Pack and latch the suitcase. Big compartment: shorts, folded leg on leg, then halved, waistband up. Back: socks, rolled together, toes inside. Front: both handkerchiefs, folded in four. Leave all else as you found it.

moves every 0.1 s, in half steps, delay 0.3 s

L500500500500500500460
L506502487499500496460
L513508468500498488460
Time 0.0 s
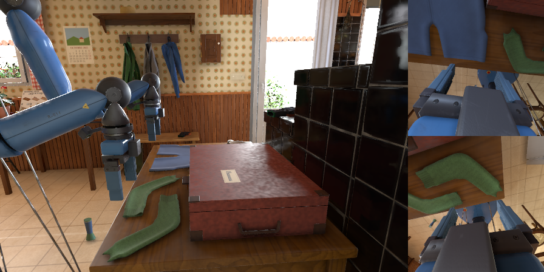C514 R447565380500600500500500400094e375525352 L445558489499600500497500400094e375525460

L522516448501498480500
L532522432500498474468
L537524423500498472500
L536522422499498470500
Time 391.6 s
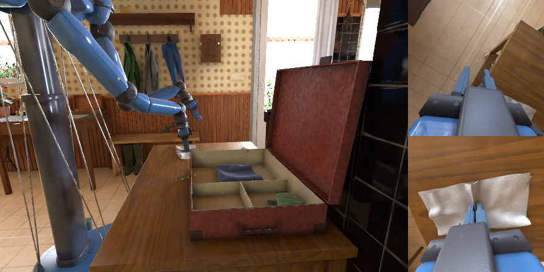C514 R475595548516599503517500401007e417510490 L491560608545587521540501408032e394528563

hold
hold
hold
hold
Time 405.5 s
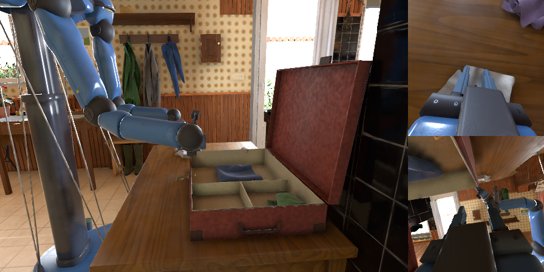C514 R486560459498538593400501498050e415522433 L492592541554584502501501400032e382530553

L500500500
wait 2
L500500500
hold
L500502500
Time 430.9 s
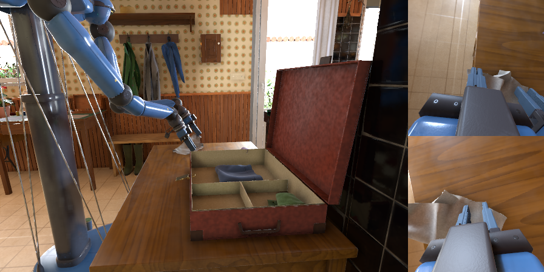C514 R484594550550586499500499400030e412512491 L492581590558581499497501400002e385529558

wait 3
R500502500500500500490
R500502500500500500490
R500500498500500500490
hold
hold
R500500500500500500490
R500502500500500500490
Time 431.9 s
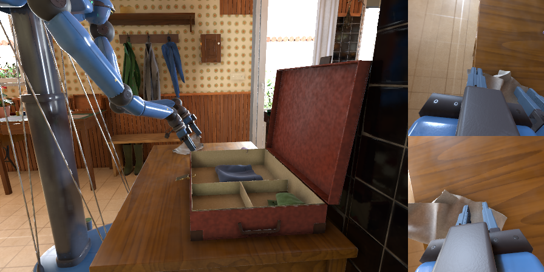C514 R484594550551586499500499400030e412512491 L492581590558581499497501400002e385529558

R500500500500500500490
R500500500500500502492
R500502500500500500495
R500500500500500500500
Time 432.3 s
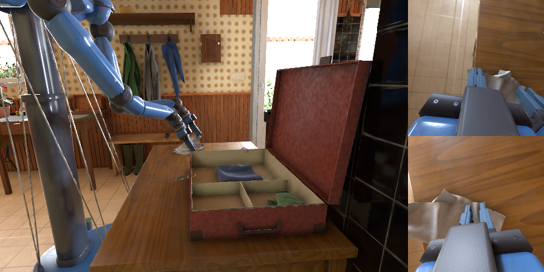C514 R484594550551586499500499400017e412512491 L492581590558581499497501400002e385529558

R500500500
hold
hold
R500502500
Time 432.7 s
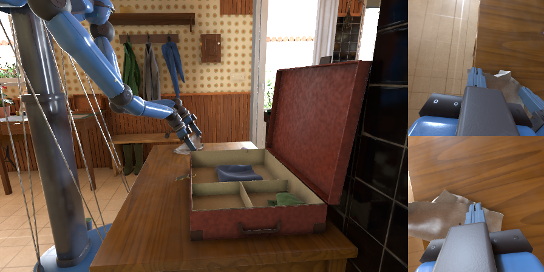C514 R484594550550586499500499400002e412512491 L492581590558581499497501400002e385529558

hold
R500500500
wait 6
R500502500
hold
hold
R500500500
hold
hold
hold
hold
hold
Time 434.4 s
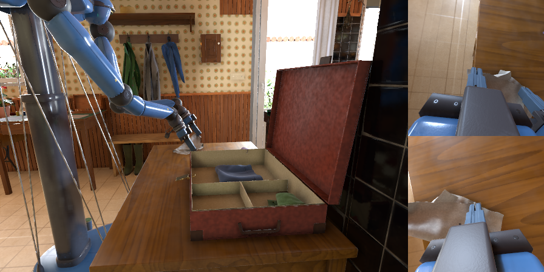C514 R484594550550586499500499400002e412512491 L492581590558581499497501400002e385529558

hold
R500502500
hold
hold
R500500500
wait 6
R500502500
hold
R500500498
hold
hold
R500502500
hold
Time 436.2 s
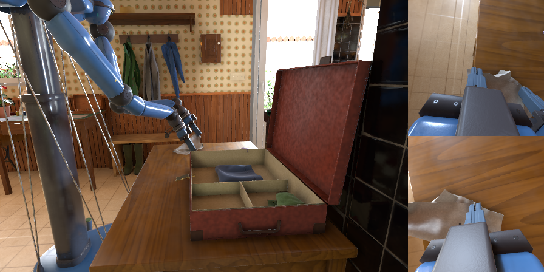C514 R484594550550586499500499400002e412512491 L492581590558581499497501400002e385529558

R500500500
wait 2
R500492498
R499484494500500498500
R501474492
R500468490502500498500
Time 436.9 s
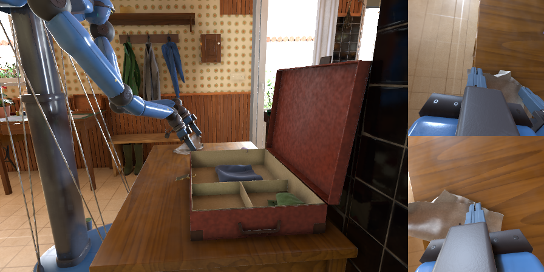C514 R484594550550587499500499400002e412512491 L492581590558581499497501400002e385529558

R500466488501500496500
R500468490
R499474494500500498500
R499484494500500498500
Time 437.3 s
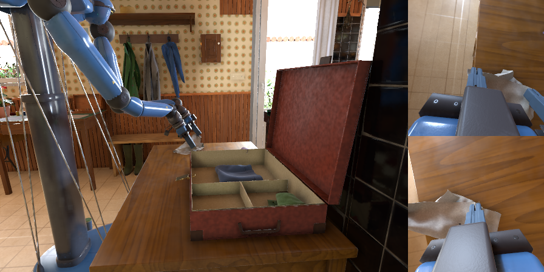C514 R484589548551586500500500400002e410515487 L492581590558581499497500400002e385529558

R500492498
R500496500
hold
hold
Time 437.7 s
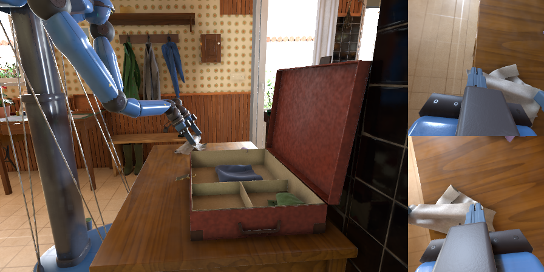C514 R484583547553585500500500400002e407518483 L492581590558581499497500400002e385529558

hold
hold
hold
R503486495500502498500 L500486498500500498500
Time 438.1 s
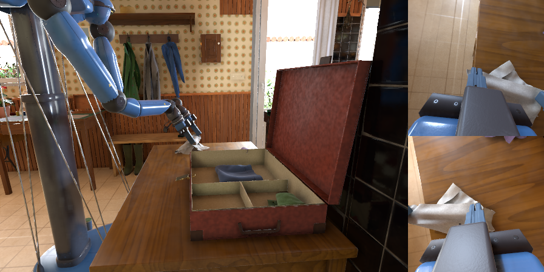C514 R484583547553585500500500400002e407518483 L492581590558581499497500400002e385529558

R507472493501502496500 L499472494498500498500
R508460489503502491500 L498462490495502497500
R510454484504504489500 L500456486495504495500
R512450486505504491500 L500452486495504495500
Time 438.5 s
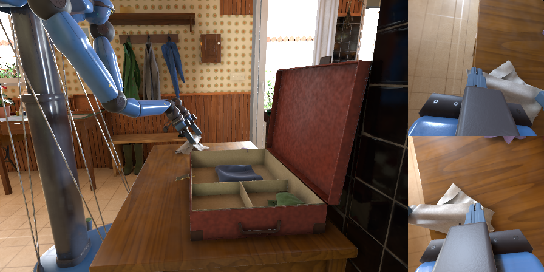C514 R485582546554584500499500400002e407518483 L492580590559581499497500400002e385529558

R514450486505504491500 L500452488495504497500
R516450487504504489500 L502452490495504497500
R514450486502504490500 L504452487495502495500
R515452479503502491500 L505454481495500495500
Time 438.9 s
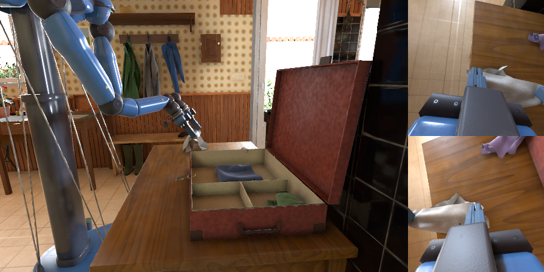C514 R487572544559581501497503400002e405520479 L492571588561579495495497400002e384529558

R518456473503500491500 L508458474497498494500
R520460471503498491500 L512460470497496492500
R519462469503496491500 L513460468497494492500
R521462468501496492500 L514460470497494492500
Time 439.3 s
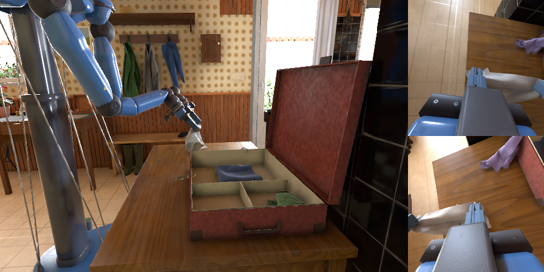C514 R490561540564576502495506400002e404522476 L493560585564577491493494400002e383529558

R521462466501496492500 L512462470497496492500
R521460468501496494500 L512462470497496492500
R519462469501496494500 L514462470497494492500
R519462469503496491500 L514462470499494492500
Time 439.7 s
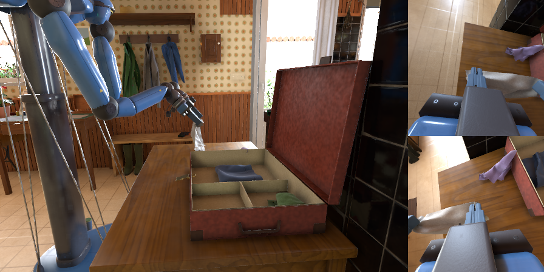C514 R495553533569572505498509400002e403524472 L496551578568573492497492400002e383529557

R519460469503496491500 L514462470499494492500
R519460469501496492500 L514460470497494492500
R520462471501496492500 L514460470497496492500
R517470477 L510470476497498494500
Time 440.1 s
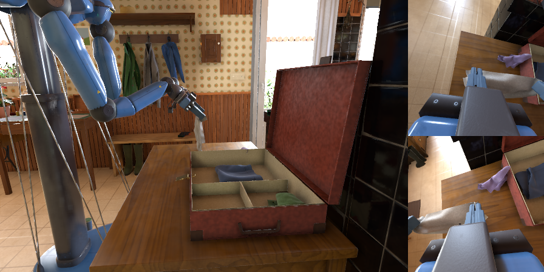C514 R499544526572568509502510401002e402525468 L498543571572569494500491400002e383529556

R512480484501498496500 L508480485499498496500
R505488491 L503490491500498498500
L500496498
hold
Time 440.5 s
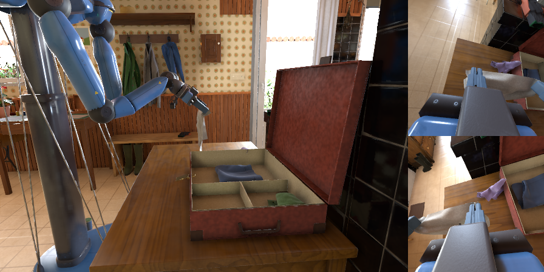C514 R503536520575565511505511401002e402525465 L501535565576565495503489401002e384529556

hold
hold
hold
hold
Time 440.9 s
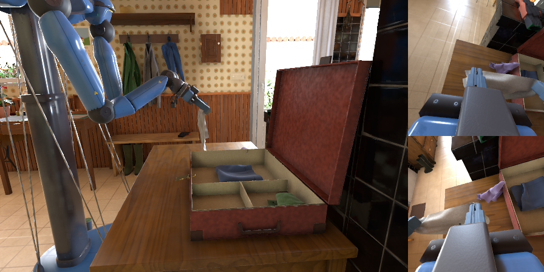C514 R504535519576564512506511401002e402526464 L502534564577564496504489401002e384529556

hold
hold
hold
hold
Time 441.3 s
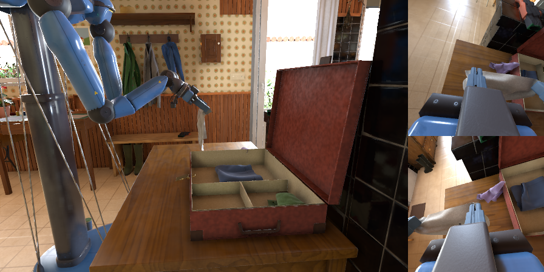C514 R504535519576564512506511401002e402526464 L502534564577564496504489401002e384529556

hold
hold
R500500500
hold
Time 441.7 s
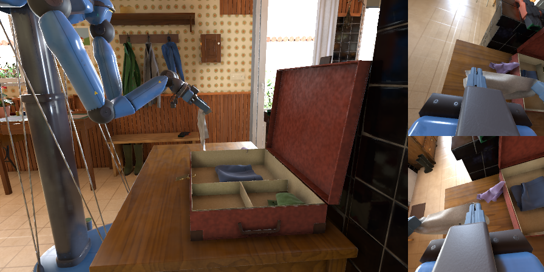C514 R504535519576564512506511401002e402525464 L502534564577564496504489401002e384529556

hold
hold
hold
hold
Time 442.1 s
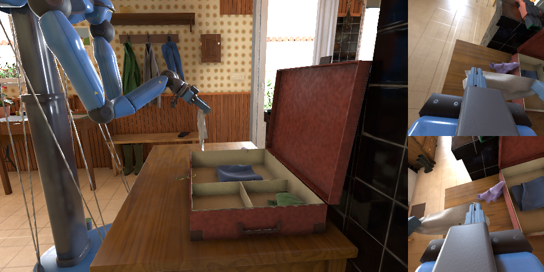C514 R504535519576564512506511401002e402525464 L502534564577564496504489401002e384529556

hold
hold
hold
hold
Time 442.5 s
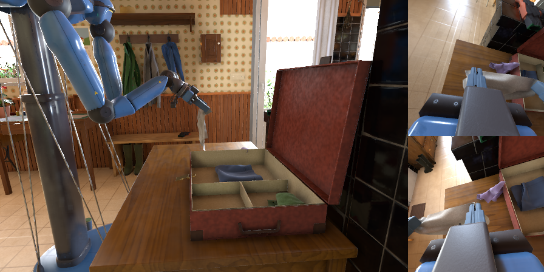C514 R504535519576564512506511401002e402525464 L502534564577564496504489401002e384529556

hold
R498510500500500502500 L498510500500500502500
R496524501501500504500 L496524501
R494536499501500504500 L496536501499500504500
